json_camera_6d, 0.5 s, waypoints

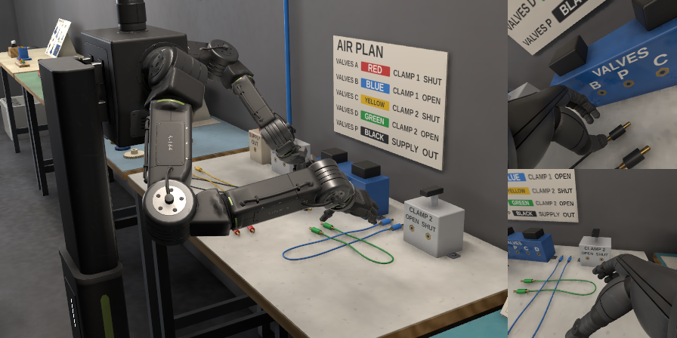R 195 96 1370, -16 54 83, 95 -14 27, 81, tips 13 -10 103, 18 89 104, 3 90 105, -11 90 102, -24 88 86. L 149 49 1828, 13 96 25, -61 28 -75, 24, tips 13 -21 104, 20 -58 106, 5 -58 105, -8 -34 56, -17 -33 50. Base. Camera 688, -5 -95 -32
{"right": {"position": [0.195, 0.096, 1.370], "rotation": [-0.260, -0.832, 0.490, 0.952, -0.137, 0.274], "gripper": 0.081, "thumb": [0.013, -0.010, 0.103], "index": [0.018, 0.089, 0.104], "middle": [0.003, 0.090, 0.105], "ring": [-0.011, 0.090, 0.102], "little": [-0.024, 0.088, 0.086]}, "left": {"position": [0.149, 0.049, 1.828], "rotation": [0.785, 0.058, -0.616, -0.606, 0.276, -0.746], "gripper": 0.024, "thumb": [0.013, -0.021, 0.104], "index": [0.020, -0.058, 0.106], "middle": [0.005, -0.058, 0.105], "ring": [-0.008, -0.034, 0.056], "little": [-0.017, -0.033, 0.050]}, "base": [0.000, 0.000, 0.000]}

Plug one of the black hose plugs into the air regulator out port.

{"right": {"position": [0.195, 0.096, 1.370], "rotation": [-0.260, -0.832, 0.490, 0.952, -0.136, 0.274], "gripper": 0.081, "thumb": [0.013, -0.010, 0.103], "index": [0.018, 0.089, 0.104], "middle": [0.003, 0.090, 0.105], "ring": [-0.011, 0.090, 0.102], "little": [-0.024, 0.088, 0.086]}, "left": {"position": [0.155, 0.091, 1.835], "rotation": [0.799, 0.050, -0.599, -0.587, 0.284, -0.758], "gripper": 0.024, "thumb": [0.013, -0.021, 0.105], "index": [0.020, -0.057, 0.106], "middle": [0.005, -0.058, 0.105], "ring": [-0.008, -0.034, 0.055], "little": [-0.017, -0.033, 0.050]}, "base": [0.000, 0.000, 0.000]}
